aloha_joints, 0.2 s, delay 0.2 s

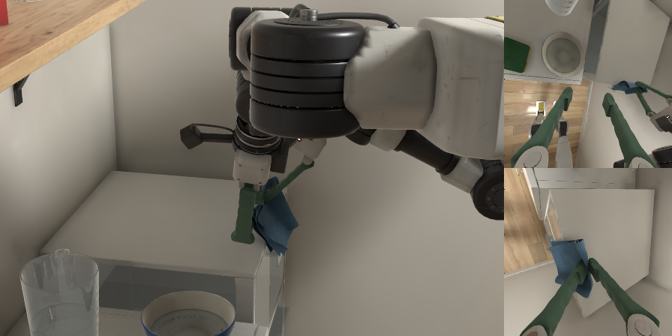R joints 33 6 -9 114 23 -98 -102, 586 -291 956, 47 0 -88, 88 0 47, 2. L joints 112 16 -97 96 -59 -4 171, 561 -23 1041, 15 -39 -91, 0 -92 39, 64. Torso joints 521. Camera 351 1104 1582, 17 -91 -38, -98 -18 1
[1.954, 0.286, -1.692, 1.673, -1.032, -0.068, 2.979, 0.52, 0.568, 0.103, -0.164, 1.992, 0.409, -1.703, -1.788, 0.02, 0.521]

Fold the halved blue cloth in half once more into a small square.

[1.954, 0.287, -1.692, 1.674, -1.032, -0.068, 2.979, 0.52, 0.848, 0.030, -0.107, 1.512, 0.347, -1.714, -1.816, 0.00, 0.521]
